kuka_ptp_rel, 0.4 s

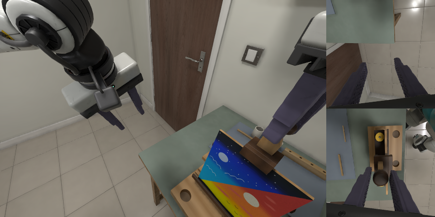R joints 124 37 -86 106 -55 105 -145, 353 -137 1203, 0 0 -100, -64 77 0, 38. L joints 114 52 -84 132 -83 95 -45, 388 180 1122, 37 0 -93, -76 58 -30, 57. Torso joints 399. Base. Head 15 40. Camera 152 22 1378, 74 20 -64, 26 -97 0

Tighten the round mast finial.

R: PTP_REL {A1 -0.12, A2 -0.10, A3 0.16, A4 -0.11, A5 -0.01, A6 0.10, A7 -0.56}
R: GRIP(24.0)
